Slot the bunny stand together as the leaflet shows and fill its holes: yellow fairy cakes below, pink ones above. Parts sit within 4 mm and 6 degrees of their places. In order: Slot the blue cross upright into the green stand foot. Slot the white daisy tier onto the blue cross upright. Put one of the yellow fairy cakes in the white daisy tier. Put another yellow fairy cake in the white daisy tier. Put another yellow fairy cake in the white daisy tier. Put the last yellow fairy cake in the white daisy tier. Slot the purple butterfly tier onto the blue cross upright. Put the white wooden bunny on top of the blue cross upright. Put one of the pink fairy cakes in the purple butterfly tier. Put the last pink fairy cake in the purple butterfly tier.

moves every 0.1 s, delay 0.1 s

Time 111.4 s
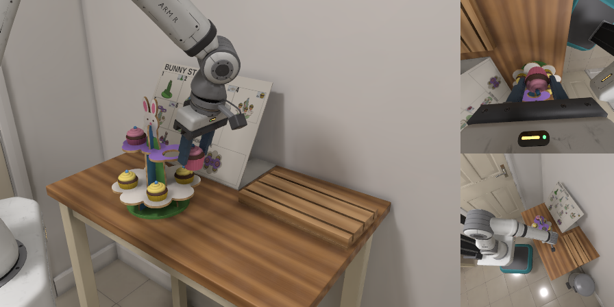C525 R479595448474594521437500422050e434480398

R472478536500498500500
R480495526
R489513515
R496520505
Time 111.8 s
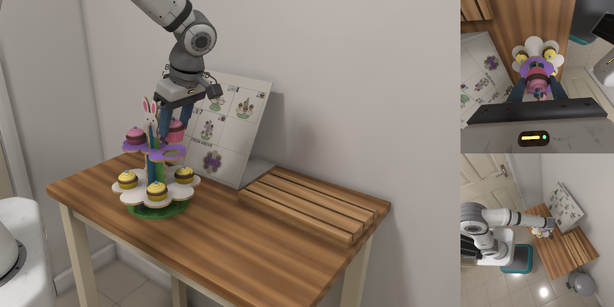C525 R468587462474595520439500421050e426477400

R499517501
R499509499
hold
hold
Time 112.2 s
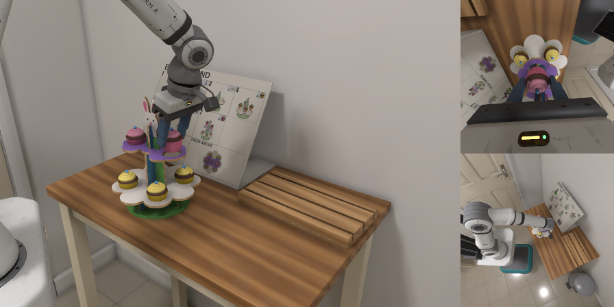C525 R467594463474594520439500421050e429479403

hold
R499503501501500500500
R499506501
R499507501501500500500
R499507501
